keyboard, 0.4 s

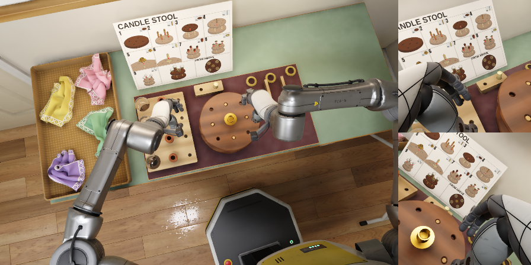R 180 886 237, -4 100 -1, -32 -1 95, 48, tips 13 19 134, 25 83 136, 6 83 135, -11 44 71. L -66 903 217, 39 92 -2, 15 -8 -98, 40, tips 14 -23 134, 26 -79 135, 6 -79 135, -11 -43 71. Base. Camera 1087, 0 98 18, 100 0 0

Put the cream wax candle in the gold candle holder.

R> d75 r1 w22 k5 q5 j9 L> d43 r5 w71 k6 q2 j9
